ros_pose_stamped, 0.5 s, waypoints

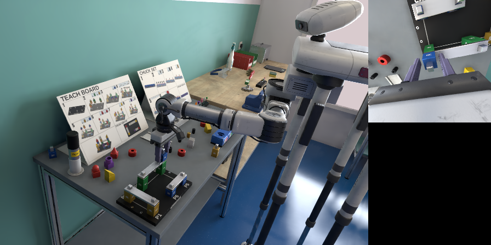R 618 385 979, -1 0 -100, 15 99 0, 46. Base. Camera 304 1162 1579, 26 -85 -47, -93 -35 12
pose: {position: {x: 0.6178, y: 0.3849, z: 0.9791}, orientation: {x: -0.075, y: -0.997, z: -0.002, w: 0.003}}
gripper: {position: 0.0461}
base: {forward: 0.0000, left: 0.0000, turn_left: 0.000}

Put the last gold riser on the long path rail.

pose: {position: {x: 0.6180, y: 0.3840, z: 1.0597}, orientation: {x: -0.075, y: -0.997, z: -0.002, w: 0.003}}
base: {forward: 0.0000, left: 0.0002, turn_left: 0.000}
